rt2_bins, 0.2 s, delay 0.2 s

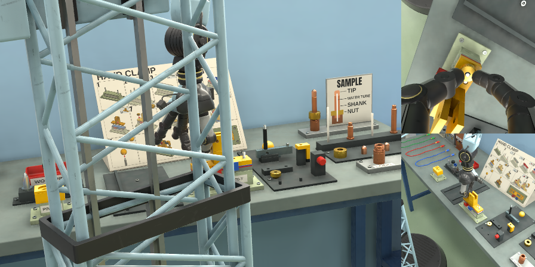R 284 -365 106, 0 0 -100, 100 4 0, 10, tips 0 -17 176, 30 125 157, 0 16 177, -30 124 157. Camera -951 478 585, 79 -55 -28, -59 -81 -7

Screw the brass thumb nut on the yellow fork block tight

0 128 128 128 128 128 42 240 128 128 128 128 128 128 128 128 128 128 128 128
